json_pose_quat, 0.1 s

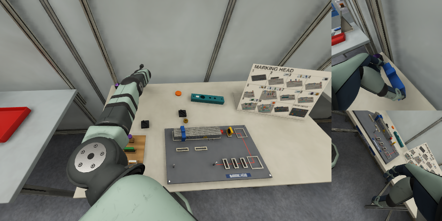R 321 -479 186, 0 -1 -100, 57 82 0, 51, tips 12 8 104, 20 71 105, 5 71 105, -8 34 56. L 513 723 71, 46 34 -82, 60 -80 0, 51, tips 13 4 104, 13 -80 106, 5 -38 53, -8 -36 47. Base. Head 40 52. Camera 111 57 654, 47 40 -79, 64 -76 0
{"right": {"position": [0.321, -0.479, 0.186], "rotation": [0.002, 0.301, 0.953, -0.002], "gripper": 0.051, "thumb": [0.012, 0.008, 0.104], "index": [0.020, 0.071, 0.105], "middle": [0.005, 0.071, 0.105], "ring": [-0.008, 0.034, 0.056]}, "left": {"position": [0.513, 0.723, 0.071], "rotation": [0.093, -0.905, -0.301, -0.285], "gripper": 0.051, "thumb": [0.013, 0.004, 0.104], "index": [0.013, -0.080, 0.106], "middle": [0.005, -0.038, 0.053], "ring": [-0.008, -0.036, 0.047]}, "base": [0.000, 0.000, 0.000], "head": [0.701, 0.901]}

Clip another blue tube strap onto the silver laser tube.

{"right": {"position": [0.322, -0.483, 0.183], "rotation": [0.001, 0.301, 0.953, 0.000], "thumb": [0.012, 0.007, 0.105]}, "left": {"position": [0.514, 0.719, 0.074], "rotation": [0.095, -0.905, -0.300, -0.286], "gripper": 0.035, "thumb": [0.014, -0.014, 0.106], "index": [0.013, -0.071, 0.107], "middle": [0.005, -0.038, 0.052]}, "base": [0.002, -0.036, 0.029]}
